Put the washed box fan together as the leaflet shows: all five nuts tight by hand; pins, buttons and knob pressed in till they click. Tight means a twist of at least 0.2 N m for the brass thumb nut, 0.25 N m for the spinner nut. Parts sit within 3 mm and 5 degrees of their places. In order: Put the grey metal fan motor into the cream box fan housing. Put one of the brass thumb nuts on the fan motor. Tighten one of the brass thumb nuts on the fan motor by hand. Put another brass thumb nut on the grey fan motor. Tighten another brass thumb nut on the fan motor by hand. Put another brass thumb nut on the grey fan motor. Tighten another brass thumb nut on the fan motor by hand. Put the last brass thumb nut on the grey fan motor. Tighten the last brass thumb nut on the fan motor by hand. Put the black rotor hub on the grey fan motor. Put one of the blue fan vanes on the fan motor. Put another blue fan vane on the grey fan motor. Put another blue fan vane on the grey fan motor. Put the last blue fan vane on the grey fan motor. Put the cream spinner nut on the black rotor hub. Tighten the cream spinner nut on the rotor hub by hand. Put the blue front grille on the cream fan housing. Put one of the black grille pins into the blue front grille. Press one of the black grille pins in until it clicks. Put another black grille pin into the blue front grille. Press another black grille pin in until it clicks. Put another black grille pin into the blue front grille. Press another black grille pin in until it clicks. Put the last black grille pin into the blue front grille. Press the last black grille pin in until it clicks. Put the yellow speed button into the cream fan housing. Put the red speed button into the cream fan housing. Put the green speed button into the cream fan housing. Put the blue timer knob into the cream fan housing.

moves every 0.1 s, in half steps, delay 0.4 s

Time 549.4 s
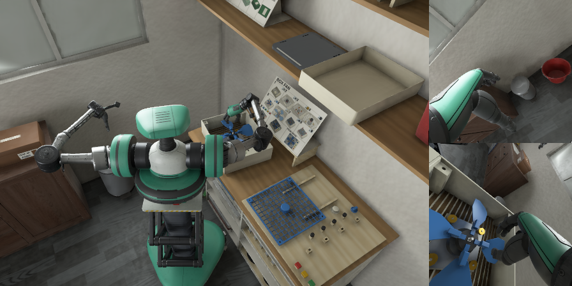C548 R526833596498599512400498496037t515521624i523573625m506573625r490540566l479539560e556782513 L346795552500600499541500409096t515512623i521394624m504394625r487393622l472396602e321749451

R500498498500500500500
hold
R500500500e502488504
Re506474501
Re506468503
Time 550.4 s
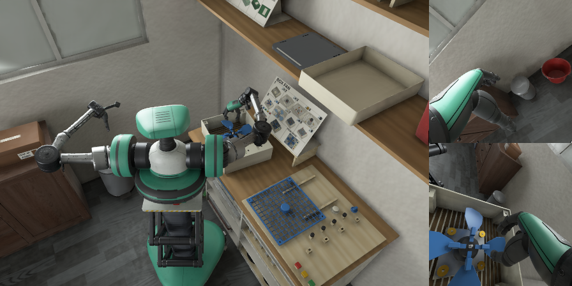C548 R526829596500600500400500509043t515518624i523576625m506576625r490540566l479539560e556774515 L346795552500600499541500409096t515512623i521394624m504394625r487393622l472396602e321749451

Re498468502
Re497470504
Re495470505
Re493470507
hold
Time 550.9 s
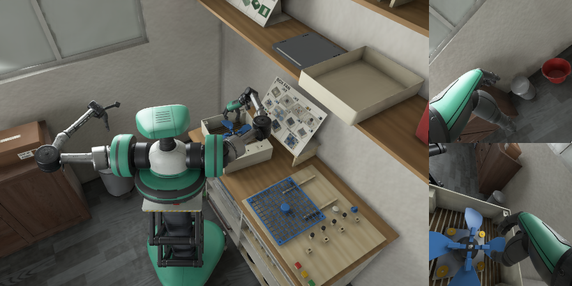C548 R526829596500600500400500509043t515518624i523576625m506576625r490540566l479539560e556765516 L346795552500600499541500409096t515512623i521394624m504394625r487393622l472396602e321749451

hold
hold
R518500482500508500500
R536498463500518500500
R556496443500528500500
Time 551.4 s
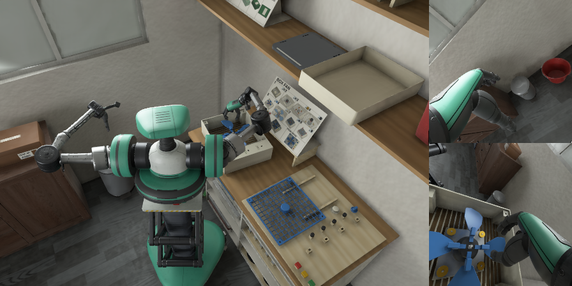C548 R526829596500600501400500509043t515518624i523576625m506576625r490540566l479539560e555760517 L346795552500600499541500409096t515512623i521394624m504394625r487393622l472396602e321749451

R566496430500536500500
R577498420500542500500
R584498413498544500500
R586498411498546500500
R586498411498546500500
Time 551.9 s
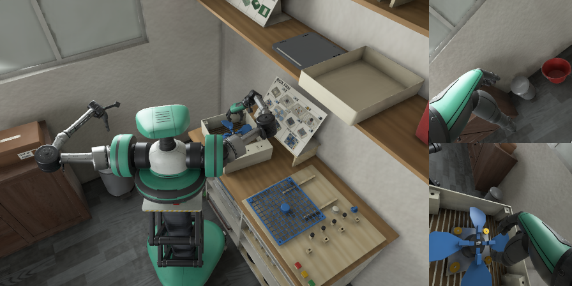C548 R536828585500600501404500528043t515518624i523576625m506576625r490540566l479539560e566760501 L346795552500600499541499409096t515512623i521394624m504394625r487393622l472396602e321749451

R586498409498546500500
R588496409500546500500
R588498411500546500500
R586498411498546500500e474534400
R586498411498546500500e467534407
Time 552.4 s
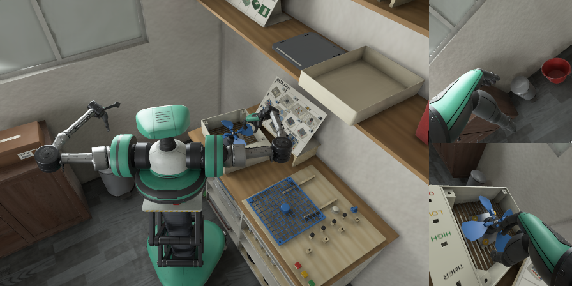C548 R559828561500600500424500565043t515518624i523576625m506576625r490540566l479539560e574769466 L346795552500600499541499409096t515512623i521394624m504394625r487393622l472396602e321749451

R586498411498544498500
R586500411498544498500
R586498411498546500500
R586498411498546500500
R586498411500546500500e466506452
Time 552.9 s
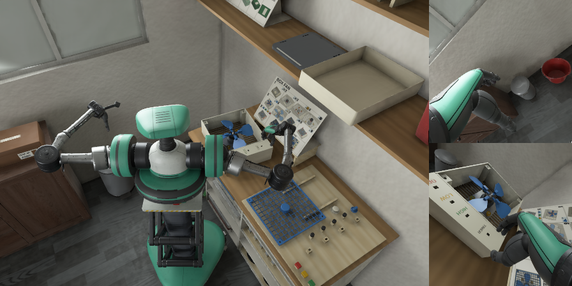C548 R582827537500600501458500591043t515518624i523576625m506576625r490540566l479539560e567778439 L346795552500600499541500409096t515512623i521394624m504394625r487393622l472396602e321749451

R586498411500546500500e467508458
R584498411498546500500e472502465
R584498411498546500500
R586498411500546498500
R586498411500546498500
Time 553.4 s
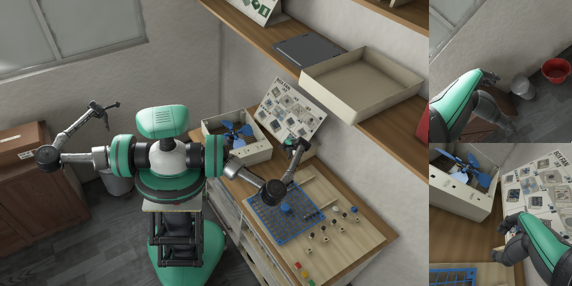C548 R606827514500600500500500600043t515518624i523576625m506576625r490540566l479539560e558780424 L346795552500600499541500409096t515512623i521394624m504394625r487393622l472396602e321749451

R584498411500546500500
R586498413500546500500
R586498413498546500500
R586498413498546498500
R584502413500546498500
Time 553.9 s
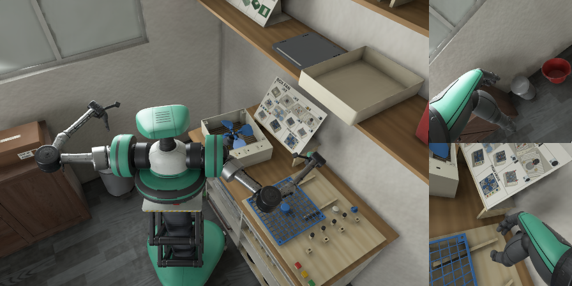C548 R629827489500600500542500591043t515518624i523576625m506576625r490540566l479539560e554778418 L346795552500600499541500409096t515512623i521394624m504394625r487393622l472396602e321749451

R581514418500544498500
R573530425500540500500
R561556440498532500500
R545576458498522498500
R527584477500514498500
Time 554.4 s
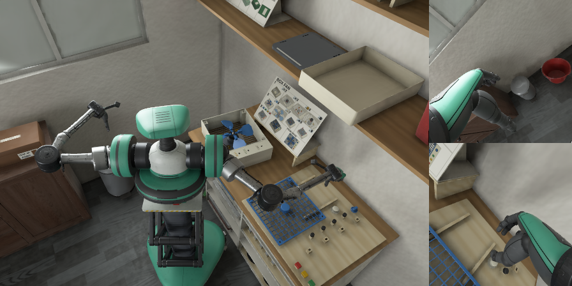C548 R649827468500600500574500568043t515518624i523576625m506576625r490540566l479539560e556776421 L346795552500600499541500409096t515512623i521394624m504394625r487393622l472396602e321749451

R515584490500508498500
R506568499
R502548502
R500526502
hold
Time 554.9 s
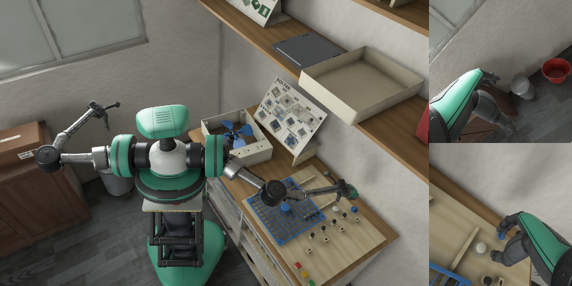C548 R662846455499600500587501549043t515518624i523576625m506576625r490540566l479539560e561783430 L346795552500600499541500409096t515512623i521394624m504394625r487393622l472396602e321749451

hold
hold
hold
hold
R498500502
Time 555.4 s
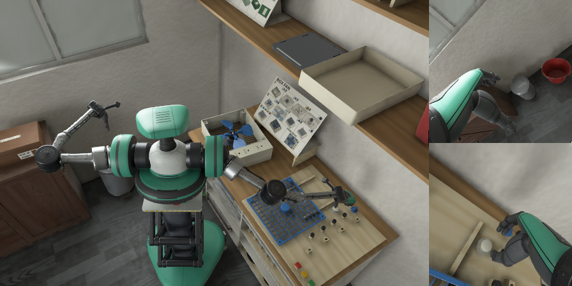C548 R662853455500600500587500549043t515518624i523576625m506576625r490540566l479539560e562786432 L346795552500600499541500409096t515512623i521394624m504394625r487393622l472396602e321749451

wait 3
R496514500
R492530501
R492542501
R496544500
R498540500
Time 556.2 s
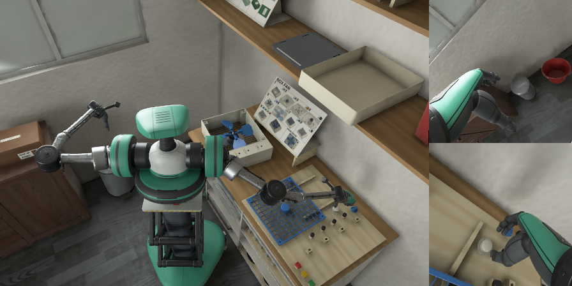C548 R662853455500600500587500549043t515518624i523576625m506576625r490540566l479539560e561787432 L346795552500600499541500409096t515512623i521394624m504394625r487393622l472396602e321749451

R500532502
R502518500
hold
hold
R498498500
